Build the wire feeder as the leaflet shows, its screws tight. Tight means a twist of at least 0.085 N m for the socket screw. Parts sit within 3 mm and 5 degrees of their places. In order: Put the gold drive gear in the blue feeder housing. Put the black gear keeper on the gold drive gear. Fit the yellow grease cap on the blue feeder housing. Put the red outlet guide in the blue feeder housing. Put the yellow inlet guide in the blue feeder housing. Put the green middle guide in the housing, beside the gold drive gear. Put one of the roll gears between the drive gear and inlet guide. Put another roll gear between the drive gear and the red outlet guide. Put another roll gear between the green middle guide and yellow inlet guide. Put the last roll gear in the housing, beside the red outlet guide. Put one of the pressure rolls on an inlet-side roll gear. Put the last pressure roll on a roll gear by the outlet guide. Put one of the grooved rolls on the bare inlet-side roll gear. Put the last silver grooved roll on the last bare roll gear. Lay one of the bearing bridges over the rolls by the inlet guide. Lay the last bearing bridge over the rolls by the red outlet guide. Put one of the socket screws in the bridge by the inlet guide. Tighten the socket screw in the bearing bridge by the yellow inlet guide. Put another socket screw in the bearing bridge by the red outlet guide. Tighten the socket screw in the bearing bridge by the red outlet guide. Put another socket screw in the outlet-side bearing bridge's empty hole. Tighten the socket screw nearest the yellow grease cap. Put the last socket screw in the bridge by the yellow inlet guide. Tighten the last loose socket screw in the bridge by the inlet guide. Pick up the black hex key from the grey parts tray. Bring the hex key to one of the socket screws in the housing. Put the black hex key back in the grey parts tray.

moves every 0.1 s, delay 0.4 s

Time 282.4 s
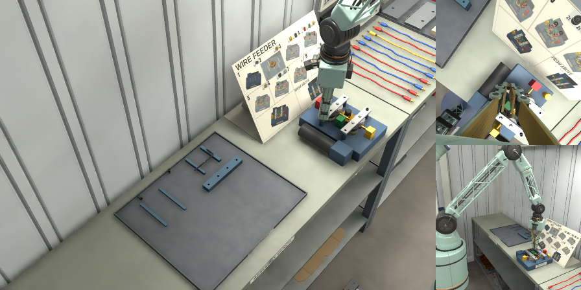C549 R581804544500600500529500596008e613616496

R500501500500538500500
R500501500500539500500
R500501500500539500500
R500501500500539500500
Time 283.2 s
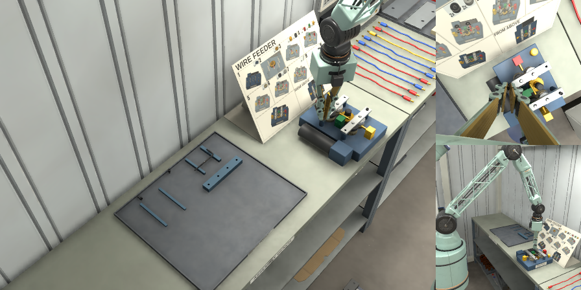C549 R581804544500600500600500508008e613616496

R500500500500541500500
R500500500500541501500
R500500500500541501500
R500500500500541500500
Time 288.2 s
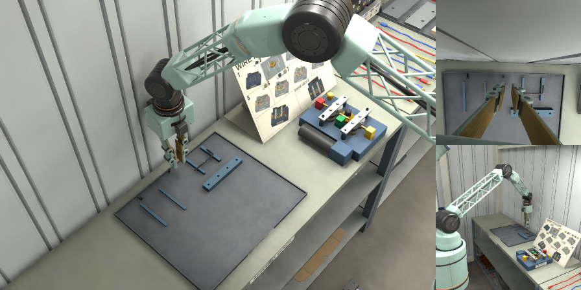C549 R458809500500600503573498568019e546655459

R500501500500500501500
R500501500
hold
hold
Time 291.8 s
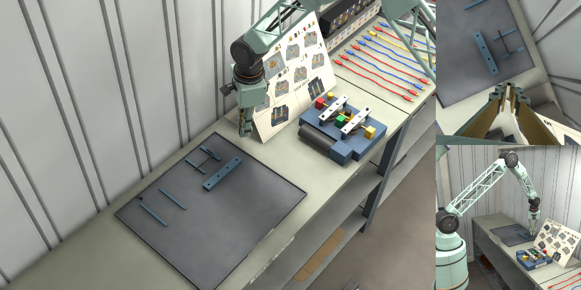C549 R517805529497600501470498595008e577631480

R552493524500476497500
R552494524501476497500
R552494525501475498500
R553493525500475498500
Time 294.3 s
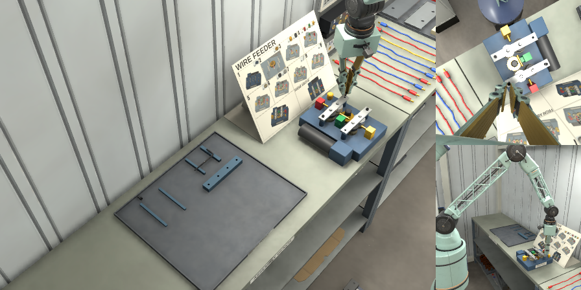C549 R603800570500600500402500481008e630619508

R500504500
hold
hold
R501501500501517500500
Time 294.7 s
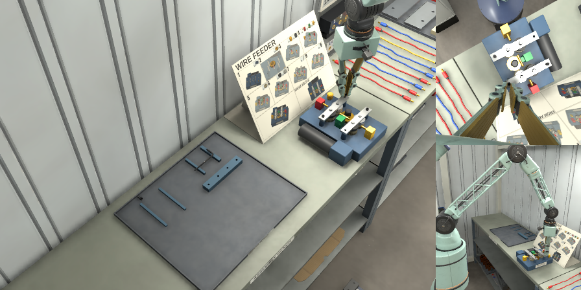C549 R603802570500600500402500481008e630620510

R503501500501534500500
R504501500500540500500
R504501500499540499500
R504501499499540499500
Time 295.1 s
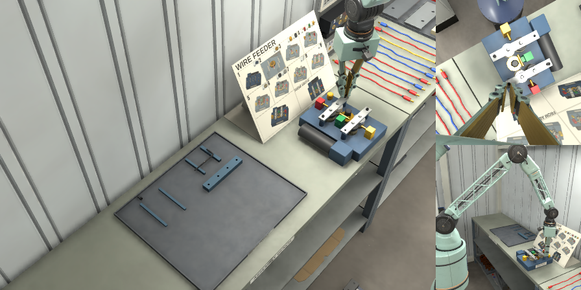C549 R603803570500600500402500481008e630621510

R503501498500539499500
R503501498500539499500
R502501497500540499500
R502501497500540500500
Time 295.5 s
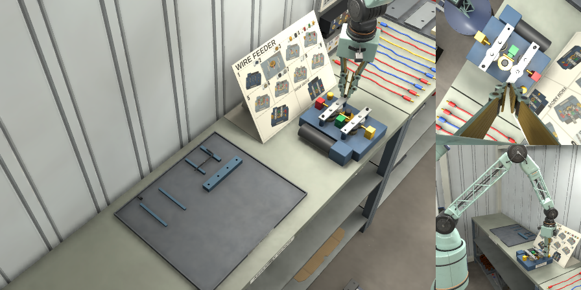C549 R605803570499600500407499537008e631620510

R501501497500539500500
R501501497499539500500
R500501496499540499500
R499501496499540500500
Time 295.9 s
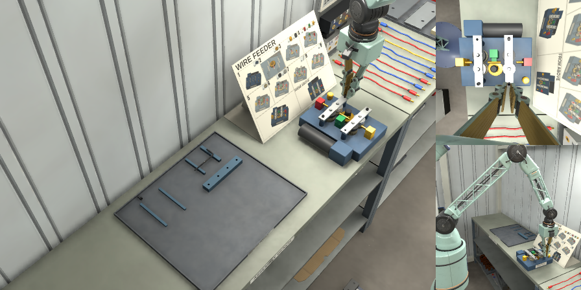C549 R606803569500600500445499584008e632619510

R499501496499539500500
R498501497499539501500
R498501497499540500500
R497501497499540500500
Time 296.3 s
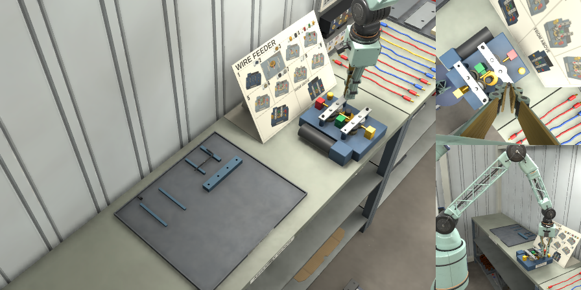C549 R607803567500600501503499600008e631619509

R497501498499539501500
R496501498499539501500
R496501499500540501500
R496501499500540501500
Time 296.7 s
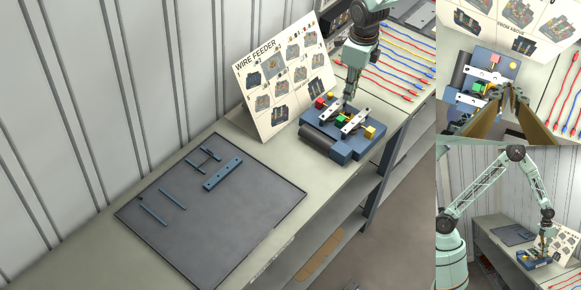C549 R606803565501600501560499580008e631618508

R496501500500539501500
R495501501499539501500
R496501502500540501500
R496501502500540501500
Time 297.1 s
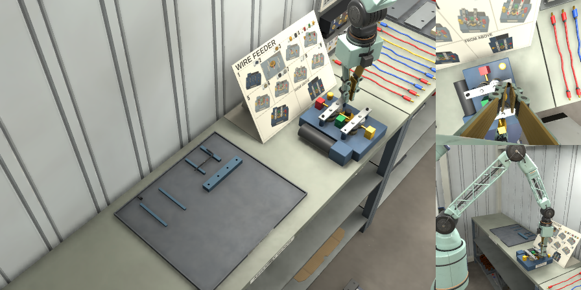C549 R604803564501600501595499531008e629618507

R496501503500539501500
R497501503501539501500
R497501504501539501500
R498501504501540501500
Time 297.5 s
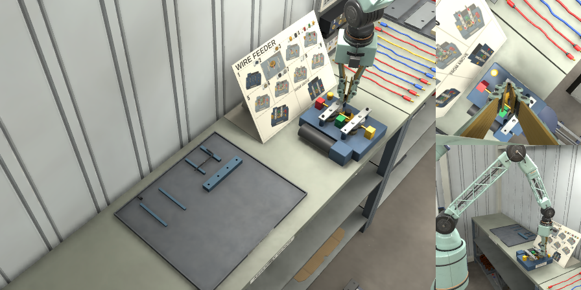C549 R603803564501600500596499470008e628619507

R498500504500540501500
R499500504501539500500
R499501505501539500500
R500500505501539500500
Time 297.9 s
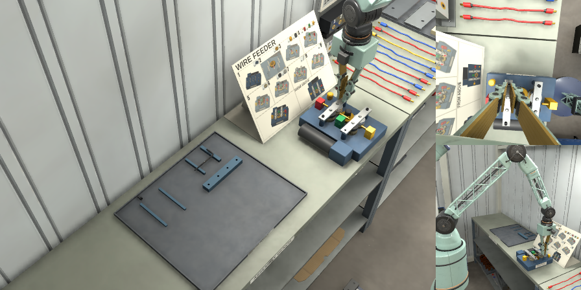C549 R601803565501600500561499421008e628619508

R501500505501539501500
R501500504501539500500
R502500504501539499500
R502500504501539499500
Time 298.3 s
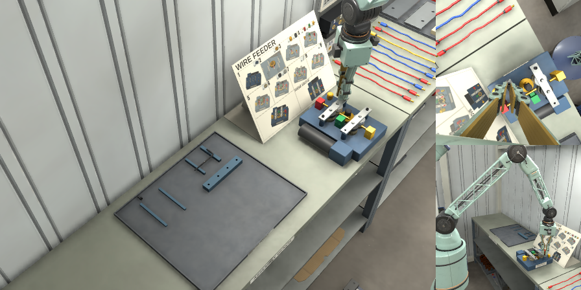C549 R600803567501600499504499400008e627620509

R502500503501535500510
R501500502501520500506
hold
hold
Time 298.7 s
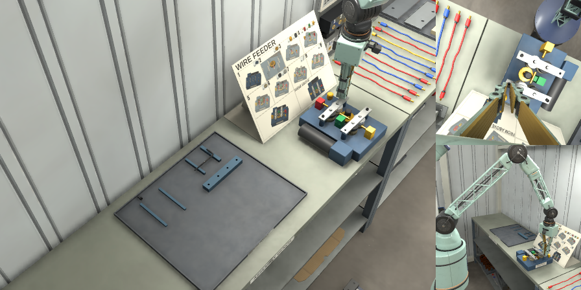C549 R601803569500600499446499416008e628621510

hold
hold
hold
hold
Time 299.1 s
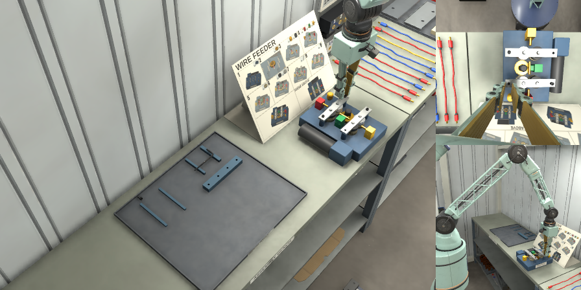C549 R601803570500600500422499438018e629621510

R504500495500483500500
R507500491500466500500
R506500493500460500500
R502500498500460500500
R500500500500461500500
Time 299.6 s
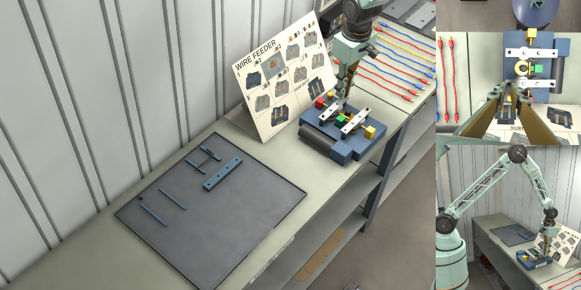C549 R602803569500600500424500435015e629621510

R500500500500461499500
R500500500500460499500
R500500500499460500500
R500500500499461500500
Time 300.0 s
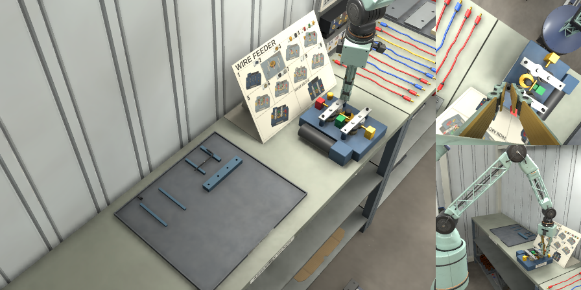C549 R603803567500600500475500403015e630619509

R500500500500461500500
R500500500500461500500
R500500500500461500500
R500500500500460500500
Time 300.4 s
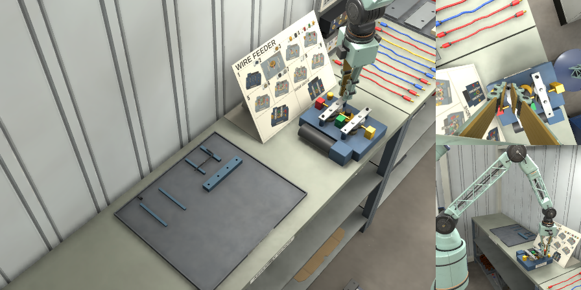C549 R604803567500600500529500404015e630619509

R500500500500460500500
R500500500500461500500
R500500500500461500500
R500500500500461500500
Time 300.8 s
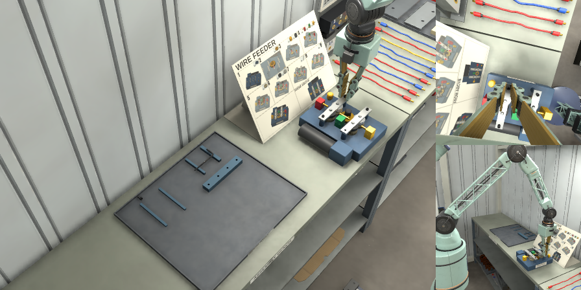C549 R603803567500600500578500438015e629620509

R500500500500461500500
R500500500500461500500
R500499500500460500500
R500500500500460500500
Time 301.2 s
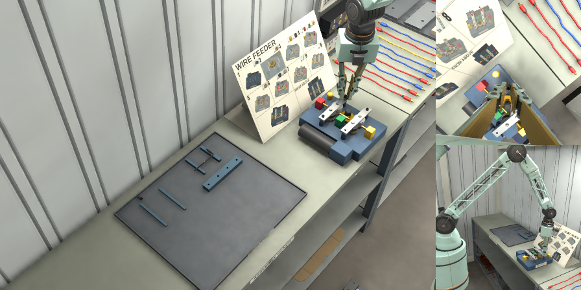C549 R604803567500600500600500502015e629619509

R500500500500461500500
R500500500500461500500
R500500500500461500500
R500500500500461500500
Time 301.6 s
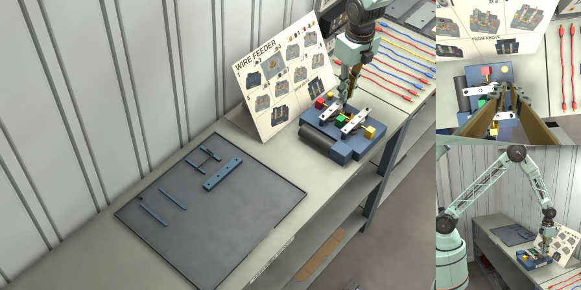C549 R603803567500600500580500559015e630619509

R500500500500460500500
R500500500500460500500
R500500500500461500500
R500500500500461500500
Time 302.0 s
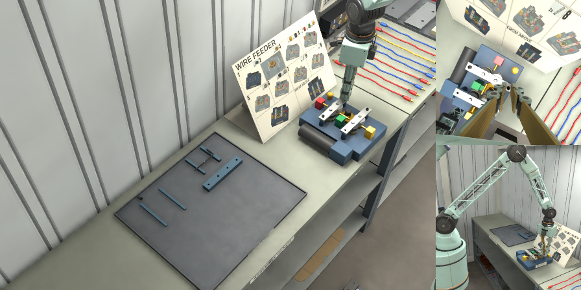C549 R603803567500600500532500595015e630619509

R500500500500461500500
R500500500500461500500
R500500500500461500500
R500500500500460500500
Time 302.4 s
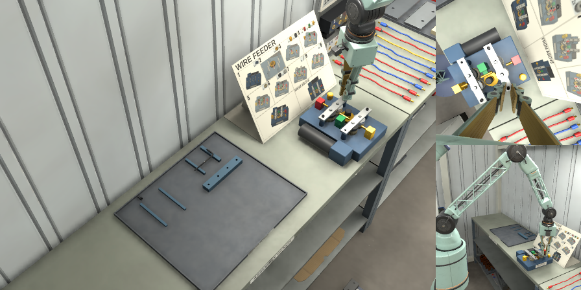C549 R603803567500600500472500596015e630619509

R500500500500460500500
R500500500500461500500
R500500500500461500500
R500500500500461500500
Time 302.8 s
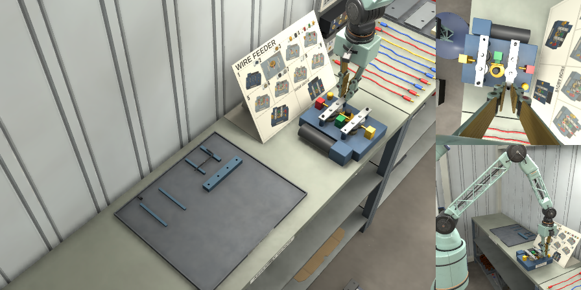C549 R603803567500600500427500568015e630619509

R500499500500466500485
R500499500500481500500
hold
R500501501500500500500
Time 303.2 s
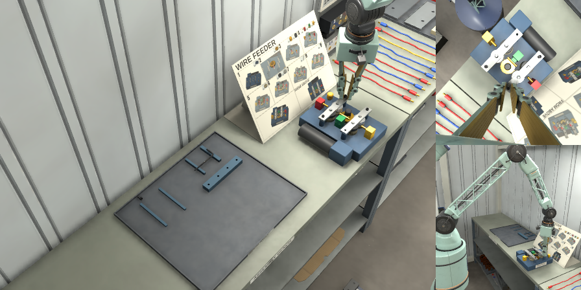C549 R603803567500600500400500506015e629619509

hold
R500500500500500500500
hold
hold
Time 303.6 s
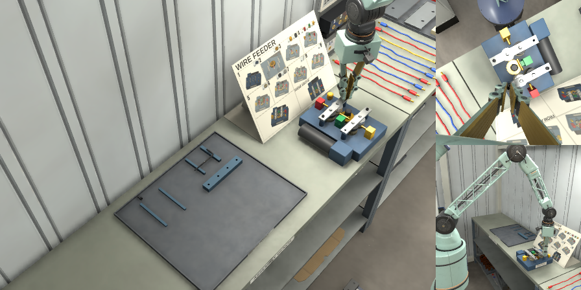C549 R604803567500600500402500481009e630619508

R500500501500517500500
R500501501500534500500
R500501500500540500500
R500501500501540500500
R500501500500540500500
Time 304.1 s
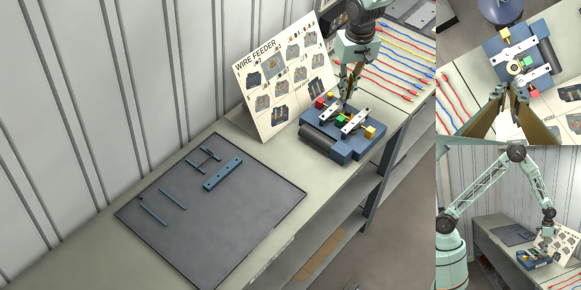C549 R604803567500600500401500484008e630619508

R500501501500540500500
R500501501500539500500
R500501500500539500500
R500501501500539500500
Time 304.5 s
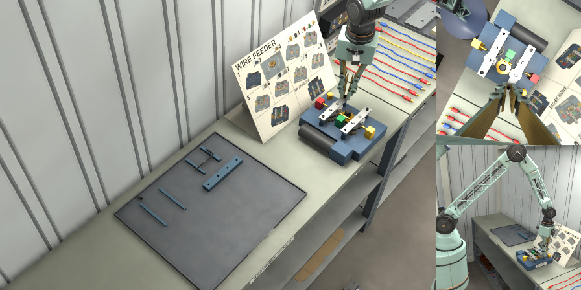C549 R604803567500600501410500544008e630619508

R500501500500539500500
R500501500500540500500
R500501500500540500500
R500501501500539500500
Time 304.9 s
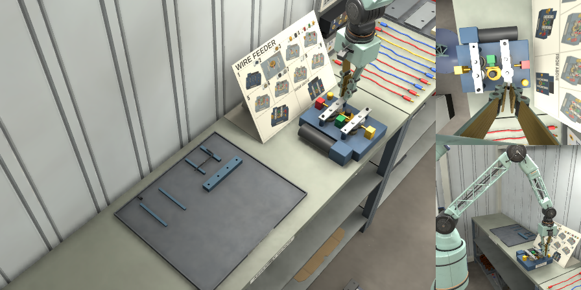C549 R604803567500600500452500587008e630619508

R500501500500539500500
R500501500500540500500
R500501500500540500500
R500501500500539500500
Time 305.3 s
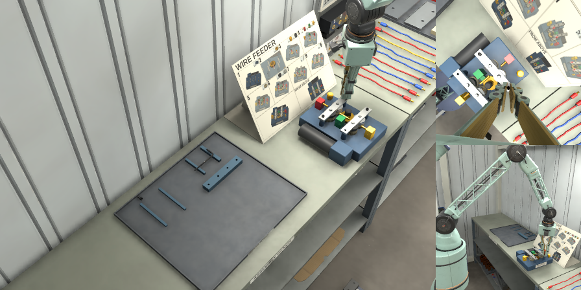C549 R604803567500600500511500599007e630619509

R500501500500539500500
R500501500500539500500
R500501500500539500500
R500501500500540500500
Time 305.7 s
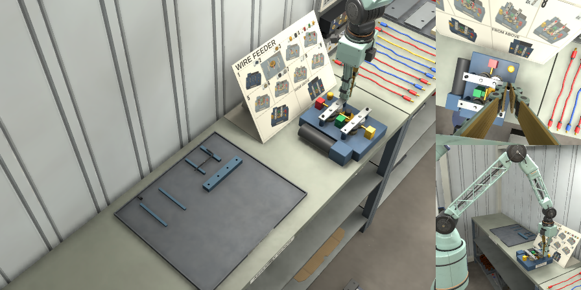C549 R604803567500600500560500580007e629619509

R500501500500540500500
R500501500500539500500
R500501500500539500500
R500501500500540500500
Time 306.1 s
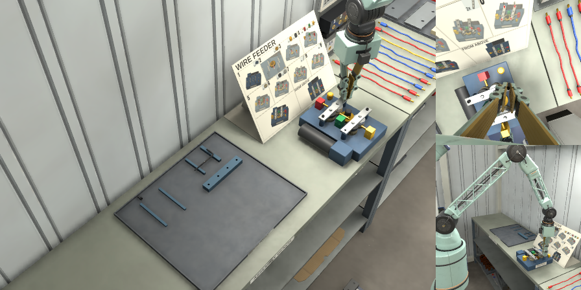C549 R604803567500600500597500524007e630619509

R500501500500540500500
R500501500500539500500
R500501500500539500500
R500501500500539500500
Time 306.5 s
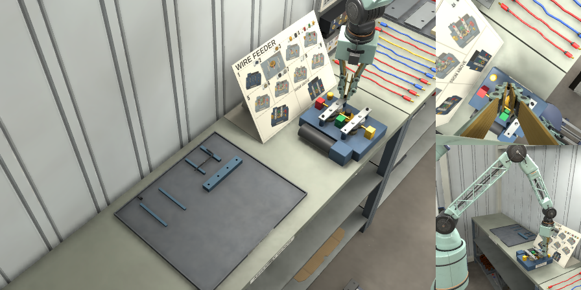C549 R604803567500600500593500463007e630619509

R500501500500539500500
R500501500500539500500
R500501500500540500500
R500501500500540500500
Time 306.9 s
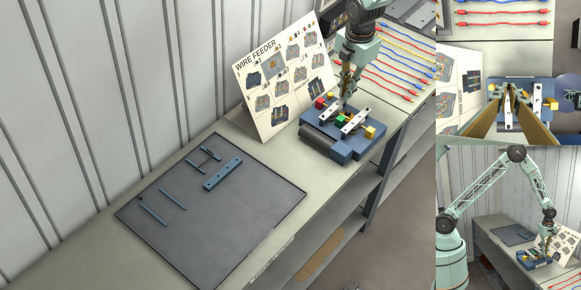C549 R604803567500600499555500416007e630619509

R500501500500539500500
R500501500500539500500
R500501500500539500500
R500501500500539500500
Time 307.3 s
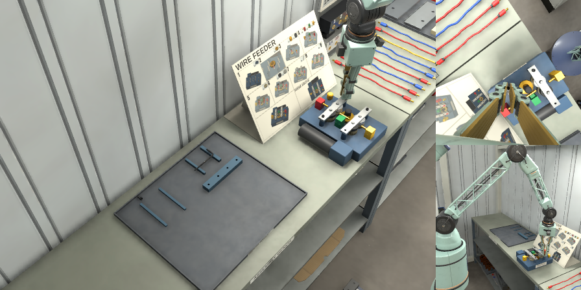C549 R604803567500600500497500400007e630619509

R500501500500535500510
R500501500500519500507
R500501500500505500500
hold
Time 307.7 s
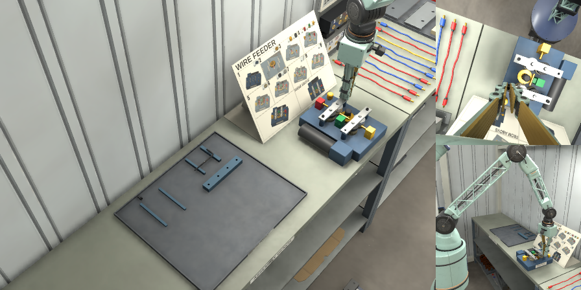C549 R604803567500600500446500416007e630619509

hold
hold
hold
hold
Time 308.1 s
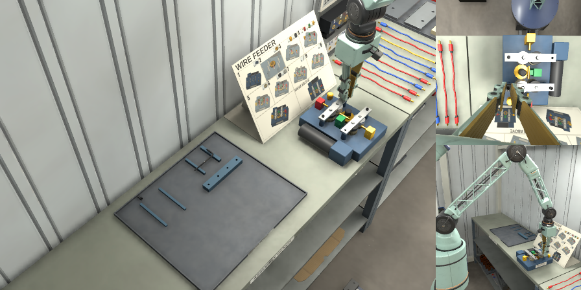C549 R604803567500600500422500438015e630619509

R500500500500483500500
R500500501500466499500
R500500501500460499500
R499500500500460500500
R500500500500461500500
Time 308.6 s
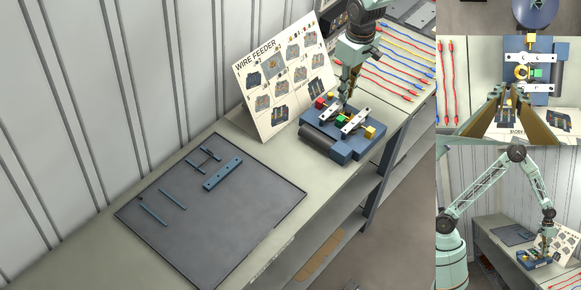C549 R604803567500600500424500435015e630619509

R500500500500461500500
R500500500500460500500
R500500500500460500500
R500500500500461500500
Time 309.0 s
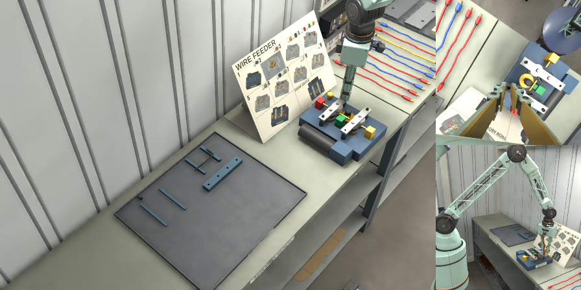C549 R603803567500600500468500405015e629620509

R500500500500461500500
R500500500500461500500
R500500500500461500500
R500500500500461500500
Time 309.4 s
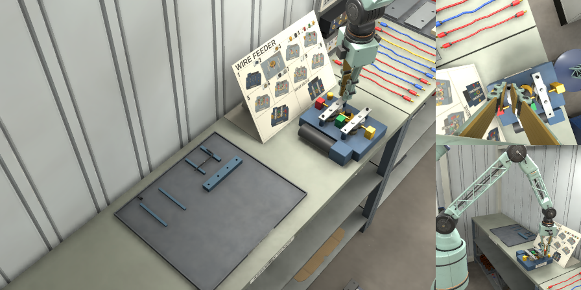C549 R603803567500600500536500407015e629619509

R500500500500460500500
R500500500500460500500
R500500500500461500500
R500500500500461500500
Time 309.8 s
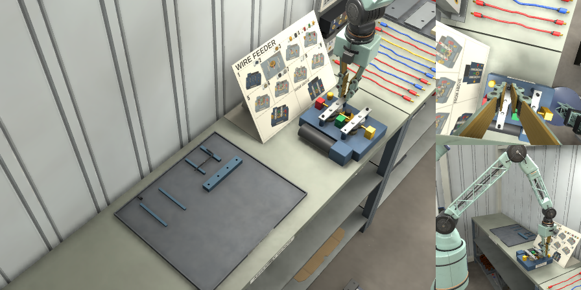C549 R603803567500600500583500444015e629619509

R500500500500461499500
R500500500500461499500
R500500500500461500500
R501500500500460500500
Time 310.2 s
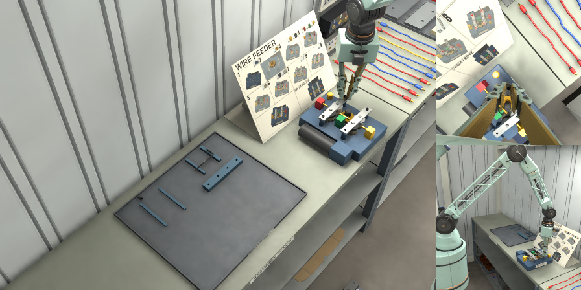C549 R603803567500600500600500502015e630619509

R500500500500460500500
R500499500500461500500
R500500500500461500500
R500500500500461500500
